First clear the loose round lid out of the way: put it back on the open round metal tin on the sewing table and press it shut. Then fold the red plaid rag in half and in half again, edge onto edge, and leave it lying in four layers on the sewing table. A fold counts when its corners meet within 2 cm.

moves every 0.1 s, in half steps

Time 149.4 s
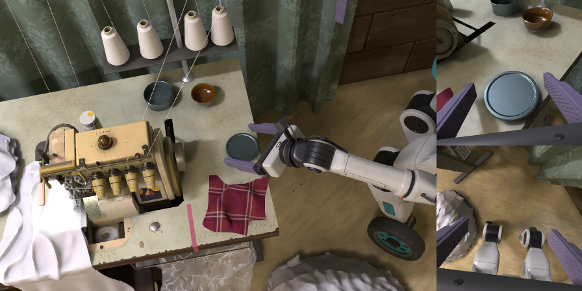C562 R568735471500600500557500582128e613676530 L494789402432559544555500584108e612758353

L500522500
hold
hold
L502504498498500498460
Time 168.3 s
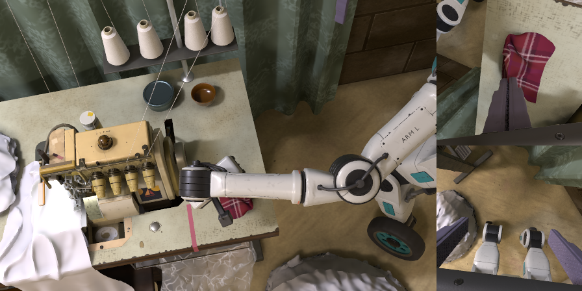C562 R568735471500600500557500582128e613676530 L491776370522589540422541452002e551718344

hold
L500500500500500500500
hold
hold
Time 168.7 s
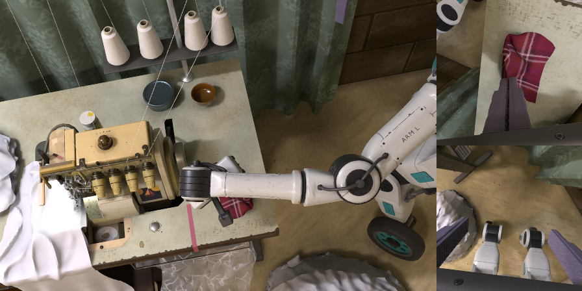C562 R568735471500600500557500582128e613676530 L491776370522589540422541452002e551718344

hold
hold
hold
hold
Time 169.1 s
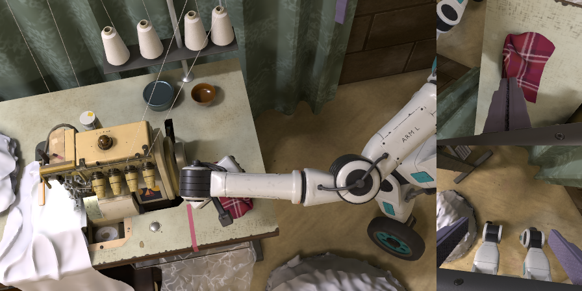C562 R568735471500600500557500582128e613676530 L491776370522589540422541452002e551718344

L500490498496514501500
L501480496491528502500
L499476496489532504500
L499476496489532504500e484474509
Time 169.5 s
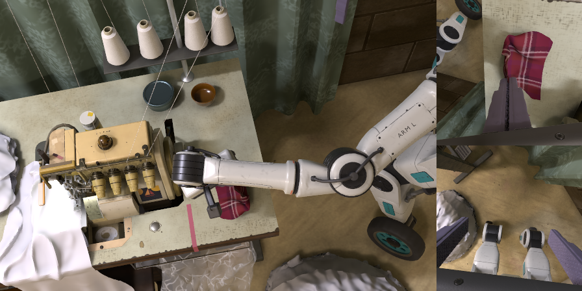C562 R568735471500600500557500582128e613676530 L491772370527592529413536466002e548715347

L501476496489532504500e485472505
L499476496491532504500e487476505
L499478496491534504500e489478506
L501480496491530502500e491480504
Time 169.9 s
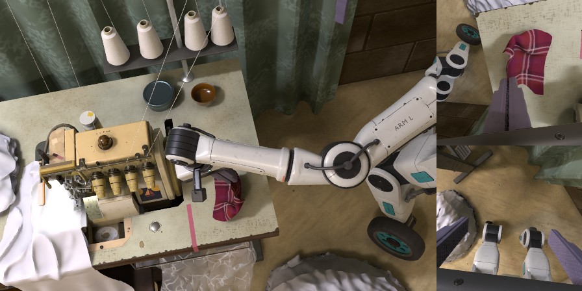C562 R568735471500600500557500582128e613676530 L490767369530594515406532486002e545710348

L500486498494518501500
hold
hold
hold
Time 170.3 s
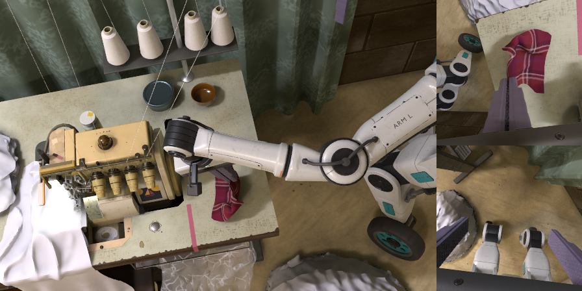C562 R568735471500600500557500582128e613676530 L490766369530595512406531490002e544708349

hold
hold
hold
hold
